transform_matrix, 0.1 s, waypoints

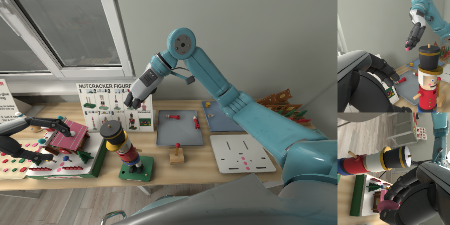R 419 2 355, 40 33 -86, -59 81 4, 15, tips 16 31 124, 24 61 126, 7 61 125. L 333 238 333, -25 -62 -74, -75 61 -26, 50, tips 15 -14 124, 24 -80 126, 7 -79 125. Base. Head -16 48. Camera 111 -22 624, 64 -18 -74, -28 -96 0
right matrix: -0.704 -0.589 0.397 0.419 -0.490 0.808 0.328 0.002 -0.514 0.036 -0.857 0.355; gripper: 0.015; thumb: 0.016 0.031 0.124; index: 0.024 0.061 0.126; middle: 0.007 0.061 0.125
left matrix: -0.611 -0.752 -0.247 0.333 -0.495 0.606 -0.623 0.238 0.618 -0.258 -0.742 0.333; gripper: 0.050; thumb: 0.015 -0.014 0.124; index: 0.024 -0.080 0.126; middle: 0.007 -0.079 0.125
base: 0.000 0.000 0.000
head: -0.279 0.839

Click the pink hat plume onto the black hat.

right matrix: -0.633 -0.700 0.331 0.372 -0.586 0.712 0.386 0.042 -0.506 0.050 -0.861 0.399; gripper: 0.000; thumb: 0.018 0.043 0.121; index: 0.023 0.054 0.124; middle: 0.006 0.058 0.124
left matrix: -0.604 -0.757 -0.248 0.334 -0.496 0.601 -0.627 0.238 0.624 -0.256 -0.738 0.333; thumb: 0.015 -0.013 0.124
base: 0.000 -0.001 0.000
head: -0.267 0.832
